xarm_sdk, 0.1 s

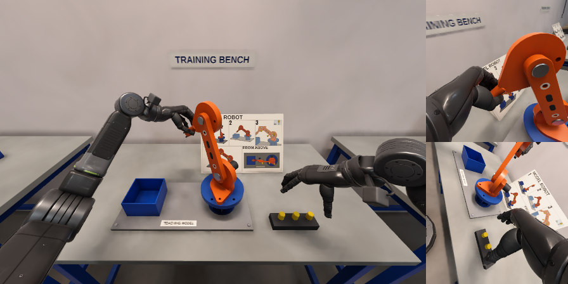R 401 -262 991, 0 0 -100, 71 70 0, 96, tips 15 -12 123, 21 106 124, 4 106 125, -13 107 122, -28 104 102. L 634 70 1093, -2 -58 -82, -83 46 -31, 15, tips 15 -34 124, 21 -62 125, 4 -66 124, -12 -72 122, -29 -61 109. Base. Head 0 29. Camera 119 -2 1369, 84 0 -54, 0 -100 0
right.set_servo_cartesian([401.0, -262.2, 991.2, -179.9, -0.2, 134.7])
right.set_gripper_position(850)
right.move_thumb(15.0, -12.1, 123.1)
right.move_index(21.1, 105.7, 124.2)
right.move_middle(4.0, 106.3, 125.3)
right.move_ring(-12.5, 106.7, 121.6)
right.move_little(-28.2, 104.4, 102.2)
left.set_servo_cartesian([634.0, 70.2, 1092.7, -159.0, -29.0, -129.8])
left.set_gripper_position(131)
left.move_thumb(15.4, -34.3, 123.6)
left.move_index(21.1, -62.1, 125.3)
left.move_middle(4.3, -66.1, 124.2)
left.move_ring(-12.3, -72.2, 121.6)
left.move_little(-29.4, -60.8, 109.3)
base.move(0.0, 0.0, 0.0)
head.move(-0.1, 28.6)

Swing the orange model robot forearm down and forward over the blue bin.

right.set_servo_cartesian([401.0, -262.2, 991.2, -179.8, -0.2, 134.7])
right.move_thumb(14.9, -12.0, 123.1)
right.move_ring(-12.6, 106.7, 121.6)
right.move_little(-28.2, 104.3, 102.2)
left.set_servo_cartesian([634.7, 83.0, 1088.6, -159.2, -29.7, -126.2])
left.set_gripper_position(0)
left.move_thumb(19.3, -66.5, 108.6)
left.move_index(20.1, -44.5, 118.9)
left.move_middle(3.9, -57.9, 120.9)
left.move_ring(-12.2, -67.2, 120.6)
left.move_little(-25.5, -60.6, 109.3)
base.move(0.1, 0.0, 0.0)
